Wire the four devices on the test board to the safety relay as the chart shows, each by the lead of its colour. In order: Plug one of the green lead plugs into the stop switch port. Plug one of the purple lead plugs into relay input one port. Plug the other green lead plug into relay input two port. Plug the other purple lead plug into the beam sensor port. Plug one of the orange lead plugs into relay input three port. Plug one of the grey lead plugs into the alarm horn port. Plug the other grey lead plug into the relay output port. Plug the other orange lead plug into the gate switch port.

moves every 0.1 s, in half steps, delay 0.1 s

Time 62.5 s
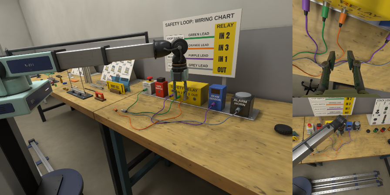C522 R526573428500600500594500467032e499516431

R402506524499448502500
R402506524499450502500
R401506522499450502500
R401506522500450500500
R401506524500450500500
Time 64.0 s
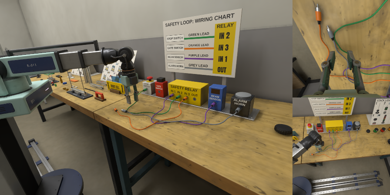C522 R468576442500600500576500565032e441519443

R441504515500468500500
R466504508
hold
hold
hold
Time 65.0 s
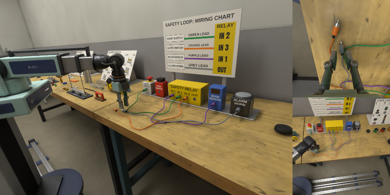C522 R459586444500600500563500577023e434527445

R500532500
hold
hold
hold
R500500500500500500477
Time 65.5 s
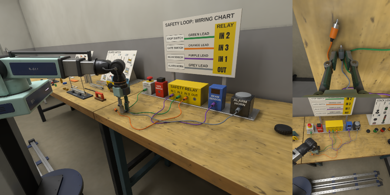C522 R459590444500600500563500577023e434531445

hold
hold
hold
hold
hold
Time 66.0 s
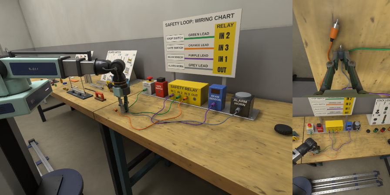C522 R459590444500600500563500577013e434531445

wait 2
R506474500500508500500
R515450498500518500500
R529428494500532500500
R545424491500540500500
R562436488500546500500
R576452486500548500500
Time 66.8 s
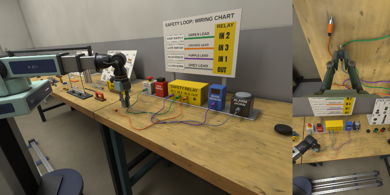C522 R464580443500600500575500566013e440521444

R586472485500550500500
R593486483500550500500
R595496483500548500500
R596498481500548500500
R596500481500548500500
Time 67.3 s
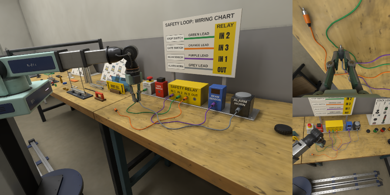C522 R481575440500600500593500537013e458518441

R596500481500550500500
R596500481500550500500
R596500481500550500500
R596500481498548499500
R596500481498548499500
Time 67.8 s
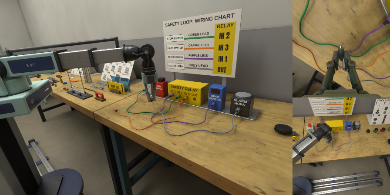C522 R500575437499600500600501504013e477518438

R596500481498548499500
R596500481501548498500
R598500482501548498500
R597500484501548498500
R597502484500550500500
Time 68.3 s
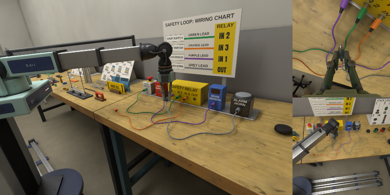C522 R519575433500600500596500471013e496518435

R596504486500550500500
R595512492500550500500
R592520501500548500500
R579532514500542500500
R566536525500536500500
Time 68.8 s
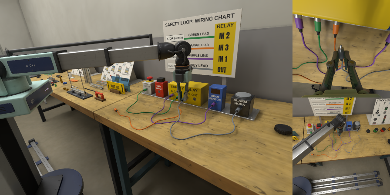C522 R538577432500600500581500441013e515520434

R542530521
hold
hold
R500500500501502498500
R500500500
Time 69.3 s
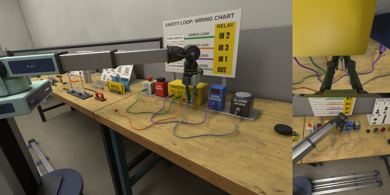C522 R545581435500600500573500431013e520524436

hold
hold
R505500504
R510498509
R516498515
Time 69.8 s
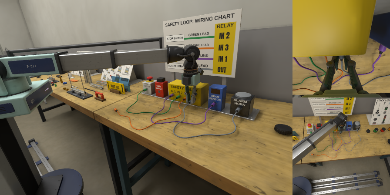C522 R545581435500600500572500431013e520524436

R517498518499500502500
R521498521
R521500521
R521500519
R516500515
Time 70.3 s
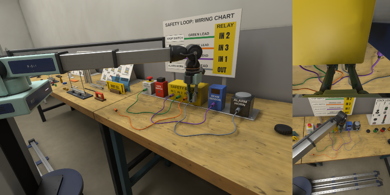C522 R547581438498600499572501431013e524524439

R508500507
R499500497501500496500
R497500495
hold
hold
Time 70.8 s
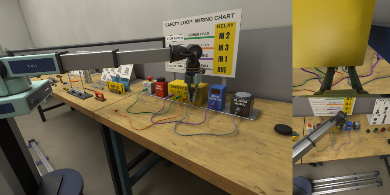C522 R548581438500600500572500431013e523524439

R497500497500500500518
hold
hold
hold
hold
hold
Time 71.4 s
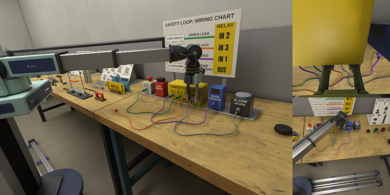C522 R548581438500600500572500431032e523524439

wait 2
R486476485500496500500
R467454473500492500500
R437440468500480500500
R410444474500466500500
R389464493500456500500
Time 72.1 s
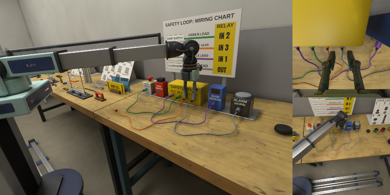C522 R540574434500600500578500437032e515517435

R378480508500452500500
R372492521500450500500
R371498525500450500500
R368500526499450502500
R368500526499450502500
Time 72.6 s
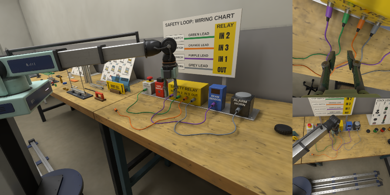C522 R515571437500600500594500467032e490515438

R370500527499450502500
R370500527500450500500
R370500527500450500500
R370500527500450500500
R370500527500450500500
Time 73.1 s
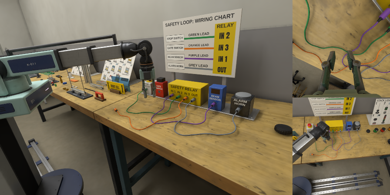C522 R489571442500600500600500501032e464515443

R370500527502450501500
R369504524501450503500
R371510525499450502500
R371518525499450502500
R375524526500452500500
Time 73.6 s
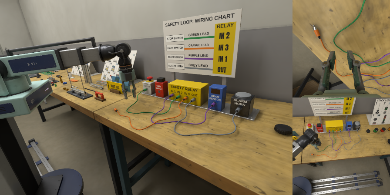C522 R464572446500600500594500535032e439516447

R386528523500456500500
R404528520500462500500
R436520512500474500500
R467510506
hold
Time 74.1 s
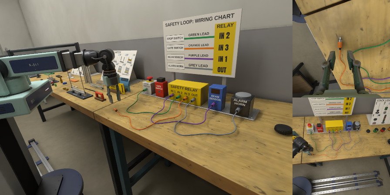C522 R446577450500600500583500556032e421520450

hold
hold
R499530502500510500500
R499558504500518500500
R497578503500520500500
R499574502500514500500
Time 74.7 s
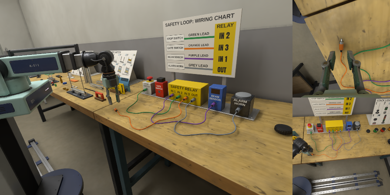C522 R446582450500600500586500552032e421525450

R500554500
R500534500
hold
hold
hold
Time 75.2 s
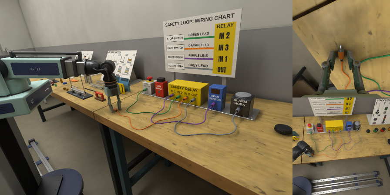C522 R446591450500600500588500548032e421531450

R500500500500500500468
hold
hold
hold
hold
hold
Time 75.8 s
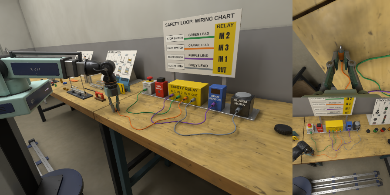C522 R446591450500600500588500548013e421531450

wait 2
R506474502500510500500
R513448504500520500500
R524426510500532500500
R536424513500540500500
R552434520500546500500
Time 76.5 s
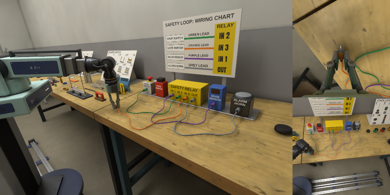C522 R448583451500600500593500538013e423524451

R568448525500548500500
R578468531502550501500
R586482533502550501500
R588494534500550500500
R590498534500550500500
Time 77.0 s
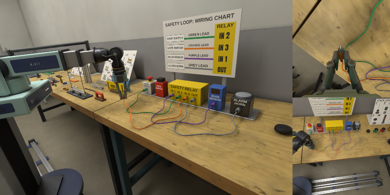C522 R461575457500600500600500505013e438518456

R590500534500550500500
R590500534500550500500
R590500534500550500500
R590500534500548500500
R589502536501548498500
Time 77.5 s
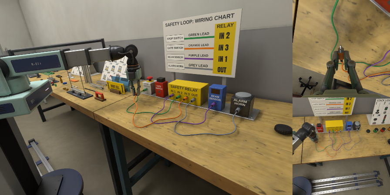C522 R479575464499600500596500471013e456518462

R587506535501548498500
R584514539501550498500
R579524541500548500500
R569534542500544500500
R557540541500536500500
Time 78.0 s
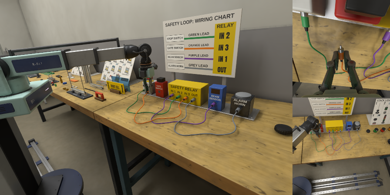C522 R496577471500600500581500441013e473521469

R537532528500524500500
hold
hold
hold
hold
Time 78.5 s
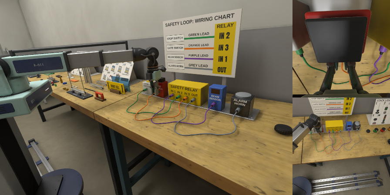C522 R502582476500600500572500431013e477524472

R505502506
R510502509
R514502515
R517500518
R519500520
R521500521
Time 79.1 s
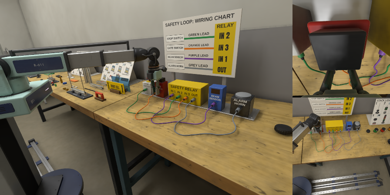C522 R504582478500600500572500431013e480524474

R519500520
hold
R506502506
R497502497
hold
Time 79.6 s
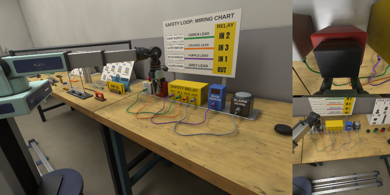C522 R505582479499600499572500431013e481524475

R497500497
hold
hold
R496500499500500500519
hold
hold
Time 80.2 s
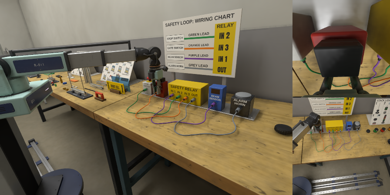C522 R505582479500600500572500431021e480524475

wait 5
R501500498
hold
hold
R494474492
R488444486
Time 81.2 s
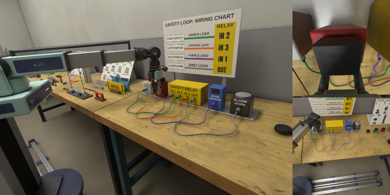C522 R505581479500600500572500431032e480524475

R481408480
R478386476
R477374478
R479370479
R481380481
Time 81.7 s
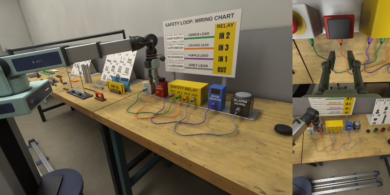C522 R501560474500600500572500431032e476505471

R484398485
R489432488
hold
R499486497
hold
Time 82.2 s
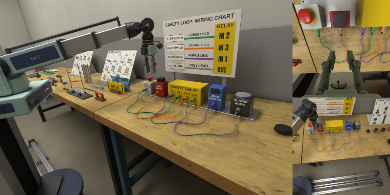C522 R499547472500600500572500431032e474494469

hold
R500500500
hold
hold
hold
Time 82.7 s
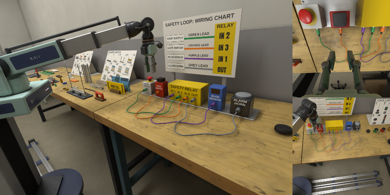C522 R499546472500600500572500431032e474494469

hold
hold
hold
hold
hold
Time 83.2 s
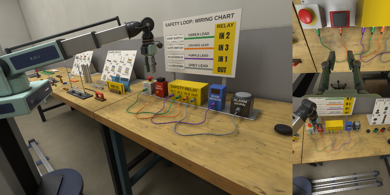C522 R499546472500600500572500431032e474494469

done
